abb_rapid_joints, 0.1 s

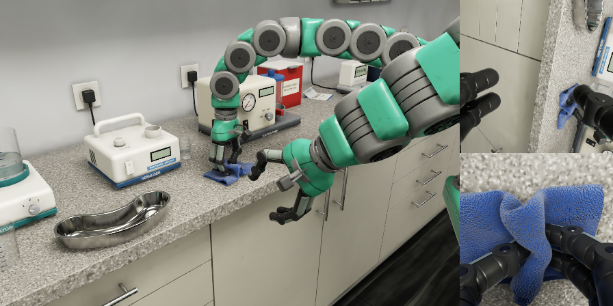R joints -28 19 7 8 -8 30 -52, 740 3 21, 1 0 -100, 38 93 1, 4, tips 0 -11 145, 12 9 146, -12 10 146. L joints 24 0 14 33 21 7 107, 559 288 133, 64 -29 -71, 65 -29 70, 62, tips 0 40 145, 12 -39 147, -12 -39 147. Camera 426 856 473, 31 -86 -41, -94 -33 -2
T_ROB_R: MoveAbsJ [-28.4,19.0,7.4,7.9,-7.9,30.1,-51.8], vmax, fine, tool0;
T_ROB_R: g_MoveTo 3.9;
T_ROB_R: Set_thumb [0.0,-11.4,144.8];
T_ROB_R: Set_index [11.5,9.4,146.0];
T_ROB_R: Set_middle [-11.5,9.8,146.0];
T_ROB_L: MoveAbsJ [24.5,-0.1,14.0,33.0,21.1,7.2,106.6], vmax, fine, tool0;
T_ROB_L: g_MoveTo 62.1;
T_ROB_L: Set_thumb [0.0,40.1,145.4];
T_ROB_L: Set_index [11.5,-39.3,146.6];
T_ROB_L: Set_middle [-11.5,-38.9,146.7];

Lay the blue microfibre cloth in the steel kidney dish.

T_ROB_R: MoveAbsJ [-28.3,18.6,7.5,7.2,-7.0,31.2,-52.8], vmax, fine, tool0;
T_ROB_R: g_MoveTo 0.0;
T_ROB_R: Set_thumb [0.0,10.9,132.8];
T_ROB_R: Set_index [11.5,-8.1,137.9];
T_ROB_R: Set_middle [-11.5,-7.7,138.1];
T_ROB_L: g_MoveTo 62.4;
T_ROB_L: Set_thumb [0.0,40.1,145.1];
T_ROB_L: Set_index [11.5,-39.2,146.7];
T_ROB_L: Set_middle [-11.5,-39.7,146.2];
